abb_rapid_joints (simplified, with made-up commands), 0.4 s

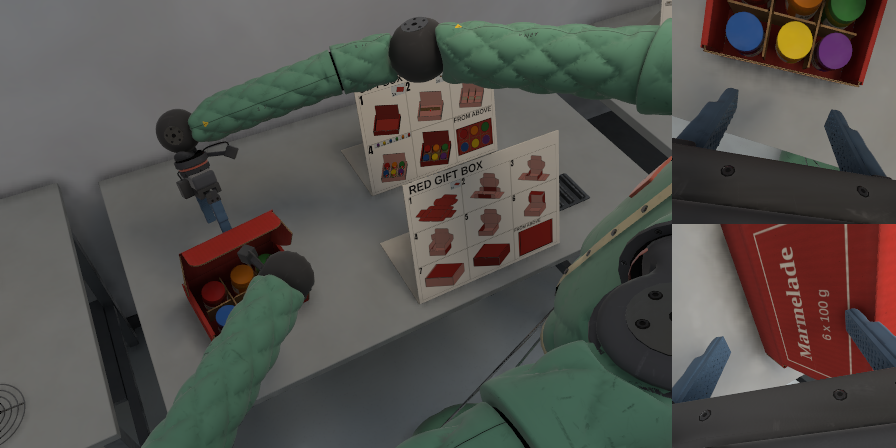R joints 72 3 -97 50 -67 87 -27, 819 147 172, -54 19 -82, -77 27 58, 110. L joints 61 60 -96 127 41 -64 59, 595 228 173, 33 -11 -94, -33 -94 0, 83. Torso joints 921. Base. Camera 227 562 1076, 34 -50 -80, -80 -60 4
T_ROB_R: MoveAbsJ [72.4,3.2,-96.7,50.5,-66.9,87.3,-27.1], v10, fine, tool0;
T_ROB_R: g_MoveTo 110.0;
T_ROB_L: MoveAbsJ [61.4,59.6,-95.8,126.6,40.8,-64.0,59.2], v10, fine, tool0;
T_ROB_L: g_MoveTo 83.3;
Set_torso [921.3];
Set_base [0.0,0.0,0.0];

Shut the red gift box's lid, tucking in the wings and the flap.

T_ROB_R: MoveAbsJ [72.1,3.7,-97.0,52.3,-67.3,86.2,-25.6], v30, fine, tool0;
